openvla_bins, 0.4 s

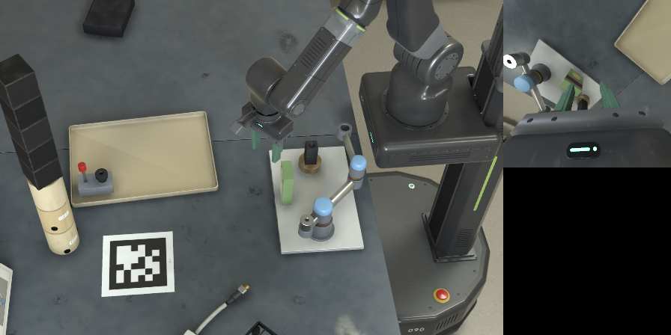R 33 -39 1834, -1 62 79, -75 -52 40, 48. Base. Camera 2353, 1 -61 -79

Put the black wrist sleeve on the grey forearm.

54 131 138 127 134 136 111 128 128 128
